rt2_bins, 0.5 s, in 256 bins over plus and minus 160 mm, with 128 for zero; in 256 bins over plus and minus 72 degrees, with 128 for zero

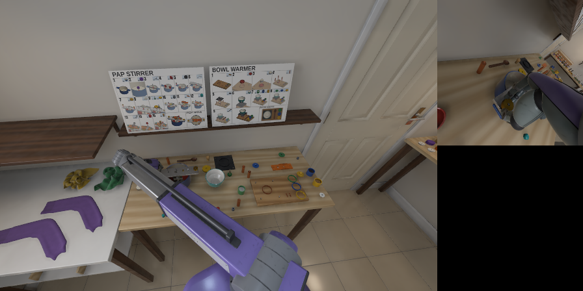R 734 209 108, 1 0 -100, 11 -99 0, 18, tips 16 30 121, 24 63 122, 6 64 123, -8 29 64, -17 31 57. Base. Camera 32 137 892, 66 -31 -69, -43 -90 0

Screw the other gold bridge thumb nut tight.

0 128 128 129 128 128 98 246 128 125 130 128 129 128 128 129 128 128 128 128 128 128 128 128 128 128
